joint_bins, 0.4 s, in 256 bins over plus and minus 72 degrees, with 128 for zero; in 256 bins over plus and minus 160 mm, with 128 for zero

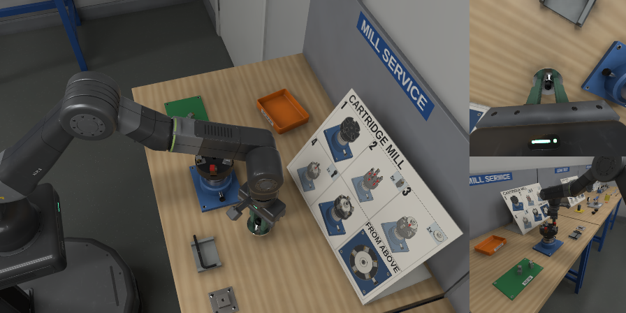R joints 15 57 50 0 73 137, 683 -239 45, -1 0 -100, -47 88 0, 24. Torso joints 424. Camera 462 -712 1025, 19 56 -80, 95 -32 0

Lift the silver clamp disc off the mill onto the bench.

128 131 129 128 124 128 1 128
